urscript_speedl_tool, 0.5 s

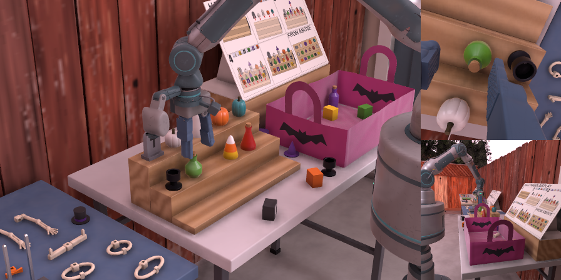R -58 709 1404, 0 100 1, -68 0 -74, 59. Base. Camera 861, 0 43 90, 100 1 0

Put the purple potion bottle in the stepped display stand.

speedl(in_tool([-0.022, -0.205, -0.088, 0.00, 0.00, 0.00]), a=5)
rq_move(87)
set_base([0.000, 0.000, 0.000])
